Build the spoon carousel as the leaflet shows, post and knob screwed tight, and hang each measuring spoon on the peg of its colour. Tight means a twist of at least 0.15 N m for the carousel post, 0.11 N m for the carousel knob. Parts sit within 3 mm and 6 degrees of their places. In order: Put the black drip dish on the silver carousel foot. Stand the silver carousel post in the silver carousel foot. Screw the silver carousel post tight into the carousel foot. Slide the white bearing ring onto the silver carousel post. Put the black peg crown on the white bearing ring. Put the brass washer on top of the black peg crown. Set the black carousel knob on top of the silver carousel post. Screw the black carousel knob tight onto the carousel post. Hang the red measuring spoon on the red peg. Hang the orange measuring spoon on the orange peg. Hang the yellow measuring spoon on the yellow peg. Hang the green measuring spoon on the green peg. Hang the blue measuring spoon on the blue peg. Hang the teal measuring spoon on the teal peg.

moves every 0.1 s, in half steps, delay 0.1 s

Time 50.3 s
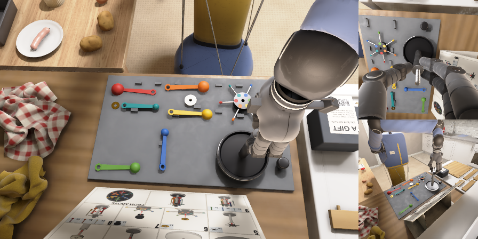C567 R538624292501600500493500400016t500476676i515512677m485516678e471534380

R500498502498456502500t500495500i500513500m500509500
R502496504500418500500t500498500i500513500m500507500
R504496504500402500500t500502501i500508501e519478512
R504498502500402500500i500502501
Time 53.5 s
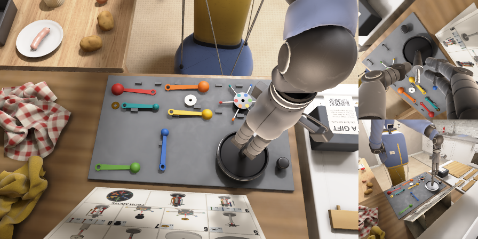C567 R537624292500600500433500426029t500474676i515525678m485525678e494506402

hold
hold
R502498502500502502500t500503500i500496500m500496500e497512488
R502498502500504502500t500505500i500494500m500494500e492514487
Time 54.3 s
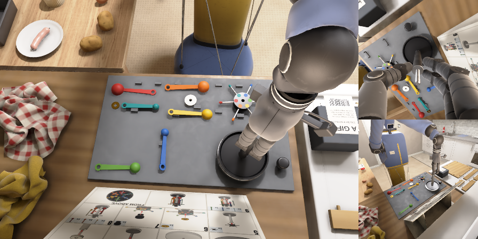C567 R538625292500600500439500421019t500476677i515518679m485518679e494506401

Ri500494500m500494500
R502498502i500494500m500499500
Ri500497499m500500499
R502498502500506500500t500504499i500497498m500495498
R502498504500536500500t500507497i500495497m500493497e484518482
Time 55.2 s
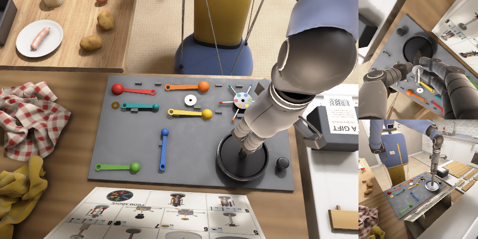C567 R537625292500600500411500455013t500477676i515512678m485513678e488509398

R502498504500598500500
R502498504500598502500t500508497
R502498504500598502500
R504498504500598500500
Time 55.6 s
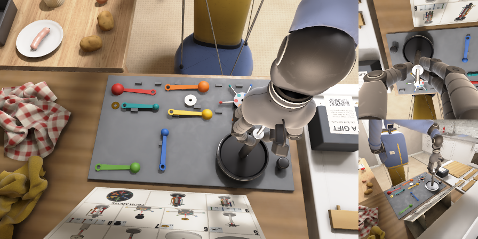C567 R537625292500600500404500529012t500478676i515511678m485513678e482515393

R504498504500596500500
R504498504502592500500
R504498504502586500500e497528478
R504498504500584502500
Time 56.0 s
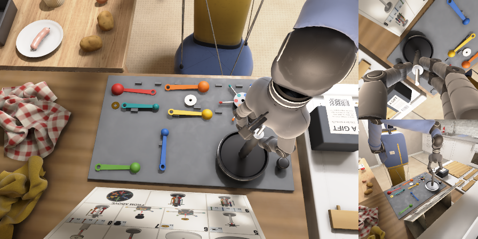C567 R537625293500600500448500586012t500478676i515511678m485513678e476522387

R504498504500590502500
R504498502500596500500
R504500502500598500500
R504498502500596500500e498530480
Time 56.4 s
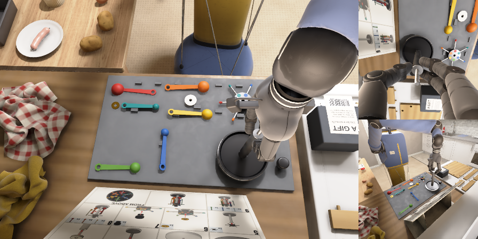C567 R538625293500600500516500599012t500477676i515511678m485512678e473528384

R504500502500598500500
R504500502500598502500
R502500500500594500500
R504500500500592500500e505520487
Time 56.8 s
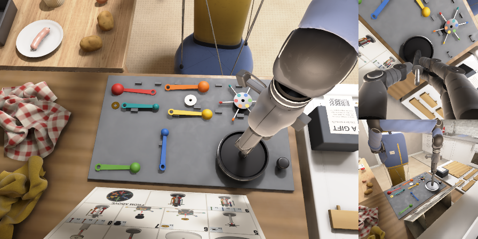C567 R538625293500600500579500561012t500477676i515511677m485512678e470534380

R502500500500592500500e511506495
R502500500500594500500e509506495
R502500500500594500500e507508495
R500500500500592500500e507506495
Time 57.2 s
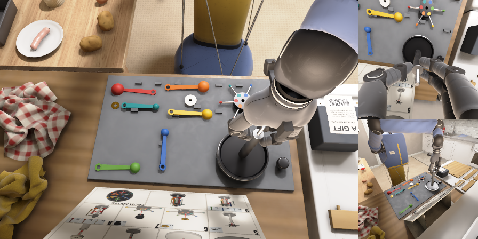C567 R538625292500600500599500485012t500477676i515511677m485512678e470535379

R500498502500592500500e507506495
R500500502500594500500e506506495
R500500502500594500500e506506495
R500498502500594500500e506506495
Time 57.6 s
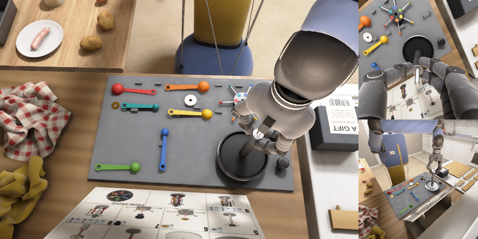C567 R538625292500600500571500430012t500477676i515511677m485512678e470535379

R500500502500594500500e505508493
R500500502500592500500i500495498m500491496e504506496
R500500502500564500500
R500498504500526502500
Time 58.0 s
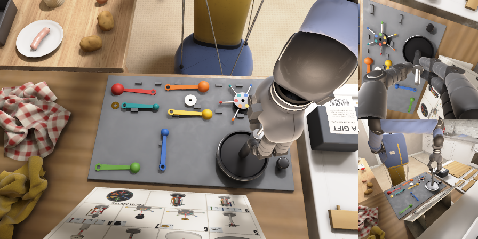C567 R538625292500600500507500400012t500477676i515511677m485512678e470536379

hold
hold
R500498502500500500500t500506498i500496499m500494498e506498501
Rt500501500i500499500m500499500e506494503
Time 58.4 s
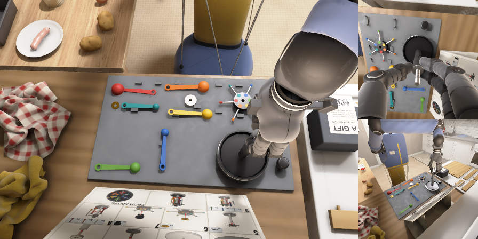C567 R538625292500600500495500400012t500478676i515511677m485512678e470536379

R500498504500500500500t500499500i500501500m500501500
Rt500498500i500503500m500502500
Rt500496500i500504500m500503500
R502498502500492500500t500494500i500507500m500507500
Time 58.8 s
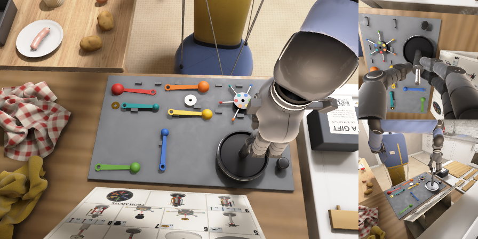C567 R538625292500600501494501400016t500476676i515514678m485514678e470535379

R504498502498456500500i500512500m500511500e511488505
R504498504498418500500t500499500m500508500
R504496504500404500500t500503500i500506500
R502498502500402500500i500501500e522476514
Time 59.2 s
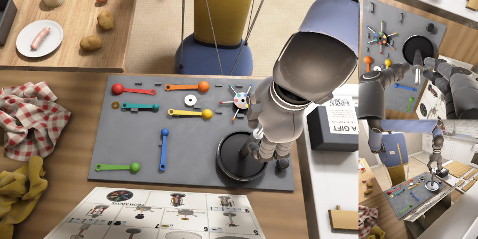C567 R538625292500600500527500404030t500471676i515524678m485523678e471532381

R502496502500402500500
R502496504500402500500
R502496504500402500500e522474518
R502498504500400500500
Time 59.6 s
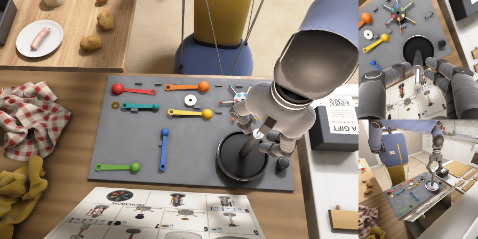C567 R538625292500600500586500448028t500474676i515525678m485524679e475525385

R504496504498402500500
R502496502498402500500e522474520
R500496502500402500500
R502496502500402500500
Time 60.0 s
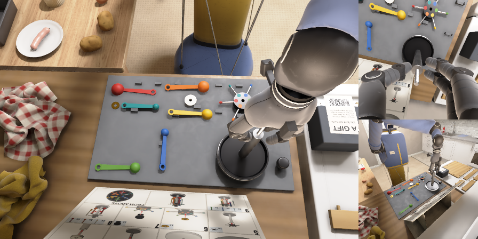C567 R538625293500600500598500522028t500474676i515525678m485524679e480518390

R502498502500404500500e527476521
R500498502500404500500
R500496504500402500500
R502496502498402498500
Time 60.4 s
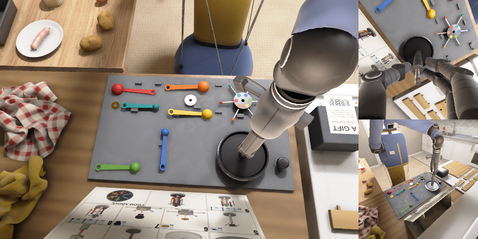C567 R538625293499600501556500583028t500474676i515525678m485524679e486512395

R502498502498404498500
R500498502500404500500e532484518
R500498502500404500500
R502496502500406500500e515496506
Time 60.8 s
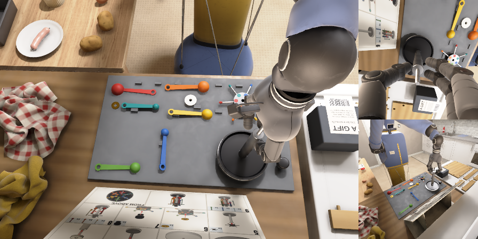C567 R537625293500600500484500599028t500474676i515525678m485524679e493507400

R502496500500408500500e502506496
R500496500500408498500e495508494
R500498500500406498500e497506494
R500498502498408500500e499506492
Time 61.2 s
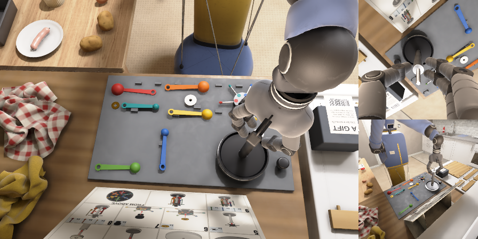C567 R537625293500600500422500563028t500474676i515525678m485524679e495506402

R502496502498408500500e499508492
R502498502500406500500e501510492
R502498500500406502500e503508492
R504498500500406502500e503508492
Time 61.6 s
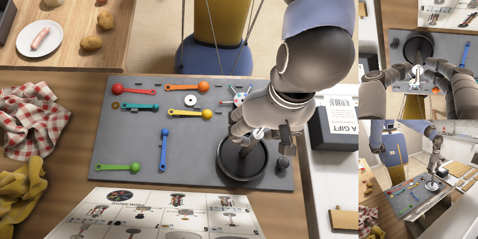C567 R537625292500600500400500496028t500474676i515525678m485524679e494506402

R504498502500408500500e501508492
R502498502500408500500e501508494
R502496502500426500500e501508494
R502496502500462500500
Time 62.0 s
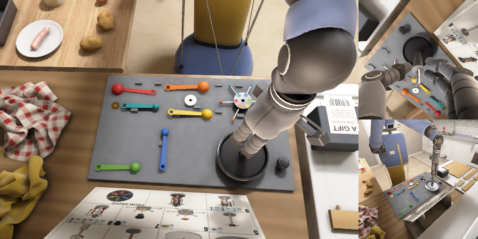C567 R537625292500600500427500431028t500474676i515525678m485524679e495506402

hold
hold
Rt500503500i500497500m500495499
R502498504500502500500t500504500i500496500m500494499e492512487
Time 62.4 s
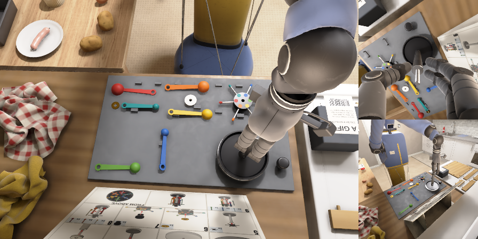C567 R537625292500600500440500420028t500474676i515525678m485524679e495506402

Rt500504500i500496500
Rt500504500i500496500m500495500
Rt500499500i500496500m500496500
Rt500499500i500496500m500496500
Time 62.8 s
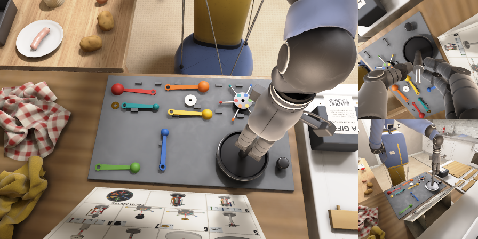C567 R538625292500600500439500420019t500477677i515520678m485518678e493506401

Ri500496500m500495500
Ri500496500
Ri500496500m500501500
R502498502500506500500i500495500m500501500
R502500502500538500500i500495500e484518480
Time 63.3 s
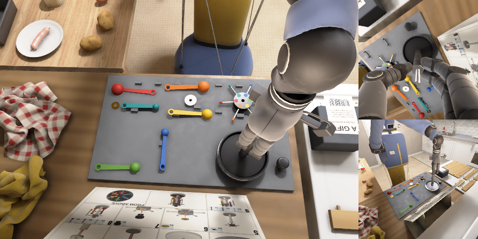C567 R537625292500600500439500421017t500476677i515514678m485515678e493506401

R502500502500570500500t500504499i500498499m500496499
R500500502500588500500t500512496i500493496m500490496
R500498504500598502500t500519492i500488494m500484493
R500498504500602502500t500522490i500485493m500482492
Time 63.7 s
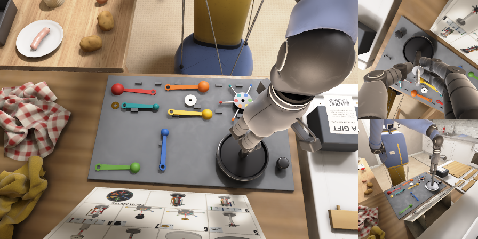C567 R537625292501600500407501464012t500478676i515511677m485515678e488509398

R501496506500604500500t500521491
R503496506500604500500
R503496506500604500500
R503496506500602500500
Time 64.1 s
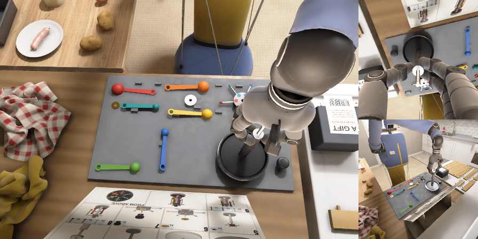C567 R537625292500600500410501543011t500479676i515511677m485514677e481515392

R503496506502602500500
R505496506502598502500e495534476
R504498504500590502500
R507498505500586502500
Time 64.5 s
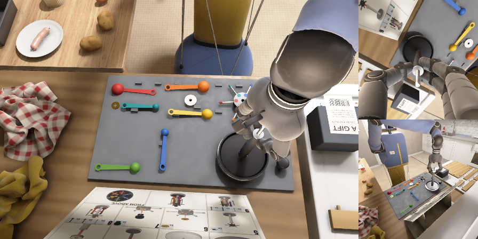C567 R537625292500600500465500594011t500479676i515510677m485514677e475522387

R504498504500592500500
R504498504500592500500e496530480
R504496504500568500500e507510493
R506496503500542500500e516498500
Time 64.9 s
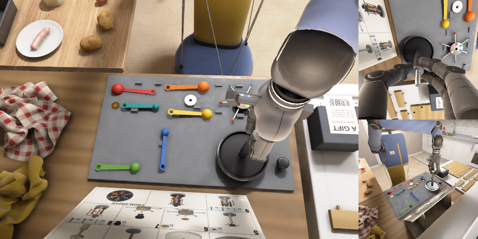C567 R537625293500600500531500595010t500479676i515510677m485514677e472528383

R506496503500532500500e517494504
R504496502500530500500e517492504
R504496502500530500500e514492502
R504496504500532500500
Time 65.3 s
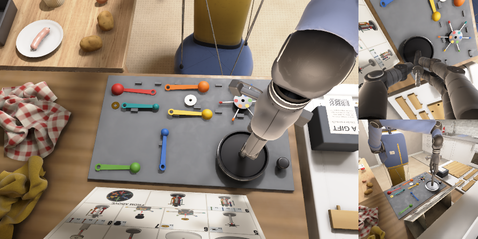C567 R537625293500600500555500584010t500479676i515510677m485514677e474526385

R504496502500532500500t500516494i500491497m500487495
R504496502500530500500t500517493i500491496e510504499
R504496502500530500500t500519492i500489495m500484494e515494504
R506496501500532500500t500517493i500489496m500485494
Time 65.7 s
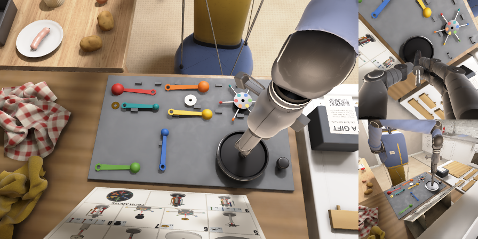C567 R537625293500600500573500568011t500479676i515510677m485514678e474525385

R504496502498532500500t500516494i500491497m500487495
R504498502498530500500t500518493i500490496m500485494e506504497
R504498502500532500500t500520492i500488495m500483493e514496502
R504496502500532500500t500519492i500489495m500484493
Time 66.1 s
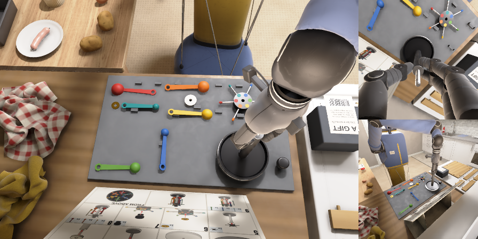C567 R538625293500600500588500548011t500479676i515510677m485514678e474525385

R504498502500532500500t500520491i500488495m500483493
R504498502500532500500t500522490i500487494
R504496502500530500500e510504497
R504496502500530500500e512494503
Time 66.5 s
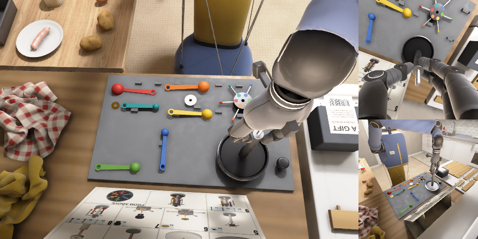C567 R538625293500600500597500524010t500479676i515510677m485514678e474526385

R504496502498532500500t500518492i500490495m500484493
R502496502498532500500t500516494i500492497m500487495
R502496500500532500500t500518493i500490496m500485494e510504497
R502496500500532500500t500516493i500491496m500486494e518496502
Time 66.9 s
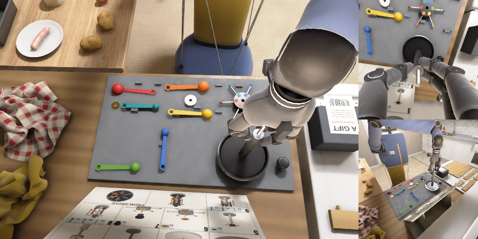C567 R538625293500600500600500497011t500479676i515510677m485514678e474525385

R504496502500532500500
R502496502500532500500t500518493i500490496m500485494
R502498502500532500500t500516494i500492497m500487495
R502496502500532502500t500518493i500490496m500485494e512502499
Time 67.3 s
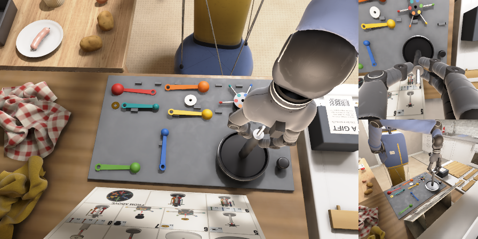C567 R538625293500600500597500476011t500479676i515510677m485514678e474525385

R502496502500530502500t500516494i500492497m500486495e517494504
R502498502500532500500t500518493i500490496m500484493
R500498502500532500500t500520491i500489495m500482492e501510494
R500498500500532500500t500521490i500488494e510502499
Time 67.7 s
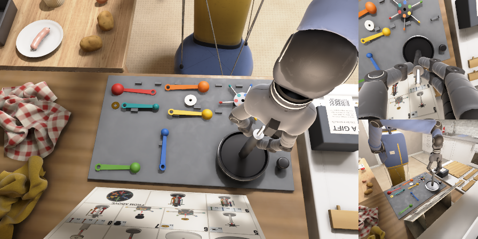C567 R538625293500600500588500453010t500479676i515510677m485514678e475525385

R502496502500532500500t500521491e512498501
R502496502500530500500m500481492
R502496502500522500500i500488495
R500496502500516502500
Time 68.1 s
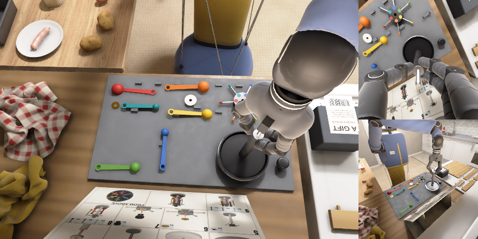C567 R538625292501600500575500434010t500480676i515510677m485514678e475525385

R502498502500500500500
hold
hold
hold
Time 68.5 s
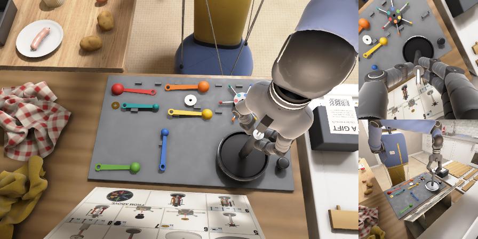C567 R538625292501600500575499434010t500480676i515510677m485514678e474525385

hold
R502498502500502500500
R502498502500506500500
R502498502500506500500
R502498502500506500500
hold
